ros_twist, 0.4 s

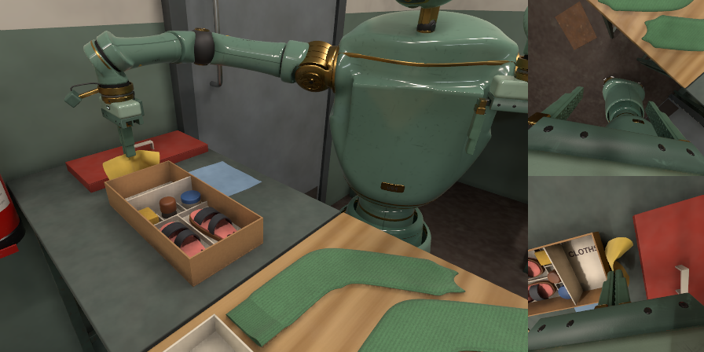R 465 -589 103, 0 0 -100, -43 -90 0, 2. L 370 161 183, 0 0 -100, 0 -100 0, 110. Base. Camera 1007 -47 414, -82 -32 -47, -36 93 0

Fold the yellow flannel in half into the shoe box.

right_twist: {linear: {x: 0.027, y: 0.055, z: -0.024}, angular: {x: 0.00, y: 0.00, z: 0.00}}
right_gripper: {position: 0.000}
left_twist: {linear: {x: 0.000, y: 0.000, z: 0.000}, angular: {x: 0.00, y: 0.00, z: 0.00}}
left_gripper: {position: 0.110}
cmd_vel: {linear: {x: 0.000, y: 0.000}, angular: {z: 0.000}}
